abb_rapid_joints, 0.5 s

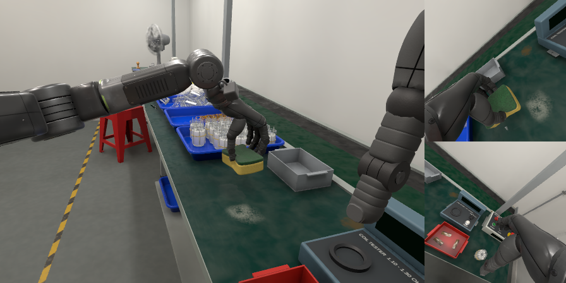R joints 126 13 -82 94 79 -96 79, 503 30 300, 0 0 -100, 100 0 0, 96, tips 15 -12 123, 21 106 124, 4 106 125, -13 107 122, -28 104 102. L joints 72 65 -45 80 69 -70 9, 599 484 110, 0 0 -100, -100 -2 0, 48, tips 15 -11 125, 21 -75 125, 4 -74 125, -13 -70 122, -27 -71 109. Torso joints 168. Camera 326 -62 382, 30 88 -37, 95 -31 3
T_ROB_R: MoveAbsJ [126.1,13.3,-81.6,94.0,79.1,-96.3,79.3], vmax, fine, tool0;
T_ROB_R: g_MoveTo 96.0;
T_ROB_R: Set_thumb [14.9,-12.0,123.1];
T_ROB_R: Set_index [21.1,105.6,124.2];
T_ROB_R: Set_middle [3.9,106.3,125.3];
T_ROB_R: Set_ring [-12.6,106.7,121.6];
T_ROB_R: Set_little [-28.2,104.3,102.2];
T_ROB_L: MoveAbsJ [72.2,65.4,-44.6,80.1,68.9,-69.7,9.0], vmax, fine, tool0;
T_ROB_L: g_MoveTo 48.2;
T_ROB_L: Set_thumb [15.1,-11.5,124.8];
T_ROB_L: Set_index [20.8,-75.2,125.5];
T_ROB_L: Set_middle [4.0,-74.2,125.1];
T_ROB_L: Set_ring [-12.8,-69.8,121.7];
T_ROB_L: Set_little [-27.2,-70.7,109.5];
Set_torso [167.6];

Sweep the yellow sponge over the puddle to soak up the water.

Stop;
